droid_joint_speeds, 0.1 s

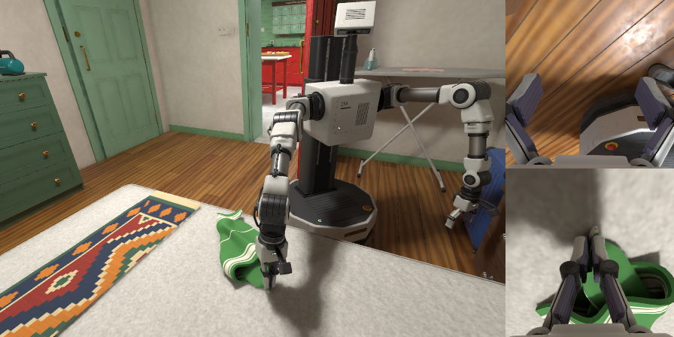R joints 101 35 36 -10 -56 -28, 645 -638 536, 8 -9 -99, -3 -100 9, 4. L joints 107 0 89 0 -17 0, 563 248 407, 0 0 -100, 0 -100 0, 96. Torso joints 326. Camera 1101 -828 1122, -85 29 -45, 33 94 -3

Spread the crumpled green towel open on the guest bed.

[0.73, 0.04, 0.60, -0.85, 0.01, 0.48, 0.95, 0.02, 0.01, 0.04, 0.02, 0.03, -0.03, 0.00, -0.001]
